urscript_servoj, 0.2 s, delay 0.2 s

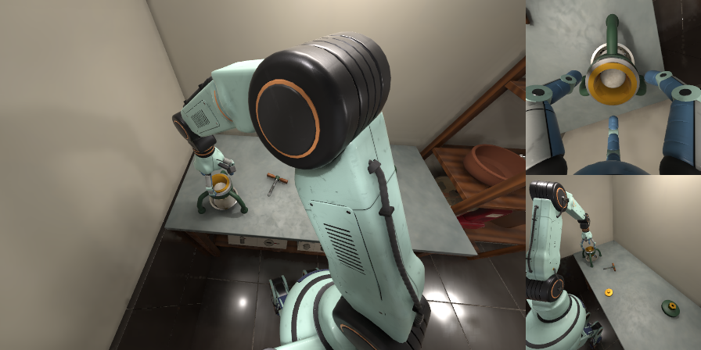R joints -33 26 95 -5 53 -71, 427 283 168, 0 0 -100, -30 95 0, 99, tips 0 -58 147, 50 29 147, -50 29 147. Torso joints 280. Base. Camera 43 194 700, 56 -13 -82, -22 -98 0
servoj([-0.5798, 0.4610, 1.6527, -0.0912, 0.9184, -1.2426])
rq_move(77)
set_thumb([0.000, -0.058, 0.147])
set_index([0.050, 0.029, 0.147])
set_middle([-0.050, 0.029, 0.147])
set_torso([0.280])
set_base([0.000, 0.000, 0.0000])

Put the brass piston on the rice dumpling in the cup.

servoj([-0.5817, 0.4141, 1.6215, -0.0864, 0.9965, -1.2492])
rq_move(76)
set_thumb([0.000, -0.059, 0.146])
set_index([0.050, 0.029, 0.146])
set_middle([-0.050, 0.029, 0.146])
set_base([0.000, 0.000, -0.0001])
